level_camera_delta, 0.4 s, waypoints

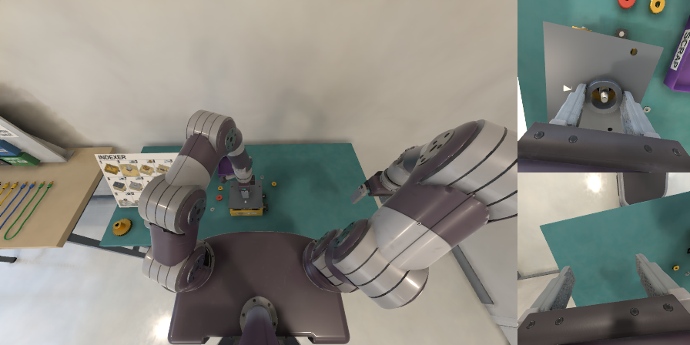R 391 568 255, 0 100 0, -100 0 0, 94. L -64 747 383, 0 100 0, -3 0 100, 54. Base. Head 0 57. Camera 873, 0 84 54, 100 0 0

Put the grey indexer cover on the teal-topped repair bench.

R499500500 L541451500500500500491 B500500500
